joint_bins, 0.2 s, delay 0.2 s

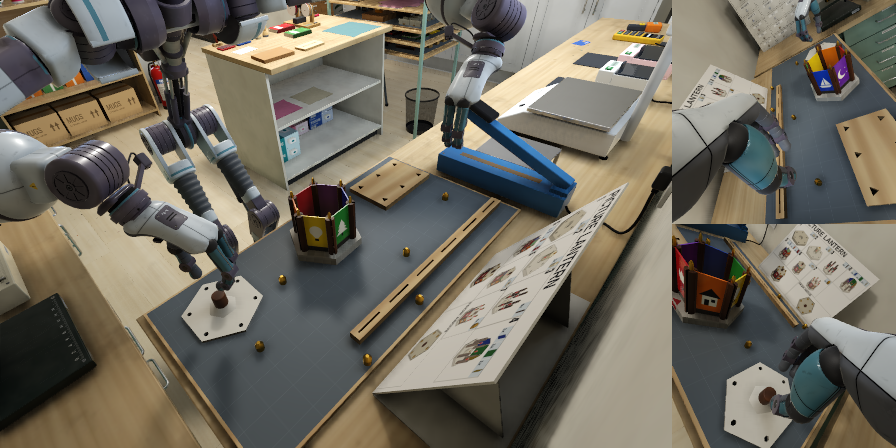R joints 77 73 -55 118 70 -54 13, 654 -316 113, 0 0 -100, 86 51 0, 40, tips 21 28 153, 30 89 154, 5 88 154. L joints 126 54 -104 85 126 -58 -55, 790 276 194, 0 0 -100, -27 96 0, 26, tips 21 -34 153, 30 -81 154, 6 -81 154. Torso joints 431. Base. Camera 1161 -437 610, -57 50 -66, 70 71 -7

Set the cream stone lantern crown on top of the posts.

123 126 126 125 122 134 128 101 128 128 128 128 128 128 128 128 128 128 128 128 128 128 128 128 56 128 128 128 128 128 128 128 128 128 128 128 128 128
